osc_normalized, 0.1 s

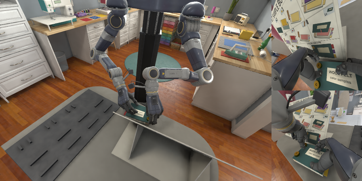R 442 -24 43, 12 70 -70, 99 -5 12, 45, tips 16 15 124, 24 77 125, 6 74 125, -10 40 66, -21 39 59. L 498 56 47, 0 0 -100, -93 -38 0, 36, tips 15 -21 124, 24 -72 125, 6 -72 125, -10 -40 66, -22 -39 60. Base. Camera 883 -4 597, -73 -5 -69, -13 99 7

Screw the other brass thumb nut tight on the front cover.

[0.000, 0.000, 0.000, 0.000, 0.000, 0.000, -0.14, -0.008, 0.006, 0.001, 0.000, 0.000, 0.000, 0.000, 0.000, 0.000, 0.000, 0.000, 0.000, 0.000, 0.000, 0.000, 0.001, 0.000, -0.004, 0.000, 0.000, 0.000, 0.24, 0.000, 0.000, 0.000, 0.000, 0.000, 0.000, 0.000, 0.000, 0.000, 0.000, 0.000, 0.000, 0.000, 0.000, 0.000, 0.000, 0.000, 0.000]
